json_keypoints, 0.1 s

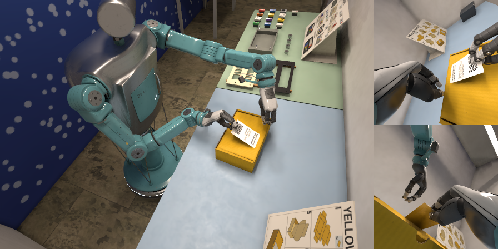R 582 -30 903, 93 -14 -34, 33 -9 94, 0, tips 15 41 123, 21 51 125, 4 52 125. L 684 35 913, 4 -6 -100, -55 83 -7, 6, tips 15 -36 125, 21 -57 125, 4 -57 125. Base. Camera 688 -598 1590, -33 57 -75, 91 39 -11
{"right": {"points": [471.0, -12.8, 943.9, 579.1, -29.0, 893.5, 585.8, -30.7, 912.3], "thumb": [15.3, 40.6, 123.5], "index": [21.2, 50.5, 125.5], "middle": [3.8, 52.2, 124.6]}, "left": {"points": [679.2, 42.4, 1032.8, 676.7, 46.1, 912.1, 690.9, 24.5, 914.0], "thumb": [15.1, -36.1, 124.5], "index": [21.0, -57.0, 125.3], "middle": [3.8, -57.1, 125.4]}, "base": [0.0, 0.0, 0.000]}

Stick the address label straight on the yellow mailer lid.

{"right": {"points": [469.6, -13.0, 941.3, 576.7, -29.0, 888.6, 583.9, -30.8, 907.8], "thumb": [17.2, 52.4, 118.9], "index": [20.1, 41.4, 121.0], "middle": [4.1, 49.1, 123.1]}, "left": {"points": [679.3, 42.2, 1032.7, 676.8, 45.9, 912.1, 691.0, 24.3, 914.0], "thumb": [15.2, -36.2, 124.6], "index": [21.0, -57.0, 125.4]}}
